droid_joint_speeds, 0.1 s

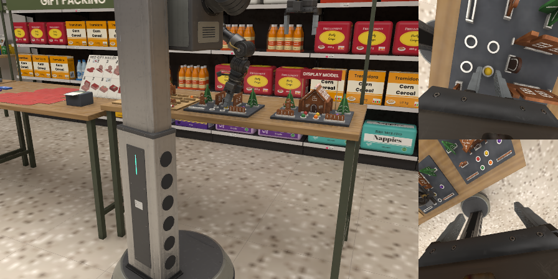R joints -30 140 33 126 -57 29 162, 423 -341 1248, 0 0 -100, 0 -100 0, 110. L joints 80 -12 -124 70 -75 4 100, 454 48 891, -8 30 -95, 97 26 0, 27. Torso joints 886. Base. Camera -990 -1055 1285, 73 61 -31, 65 -76 0

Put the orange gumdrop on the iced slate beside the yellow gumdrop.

[0.01, 0.02, 0.01, -0.01, 0.00, 0.02, 0.01, 0.00, 0.39, 0.16, 0.11, 0.55, -0.01, 0.10, -0.03, 0.70, -0.006, 0.000, 0.000, 0.00]
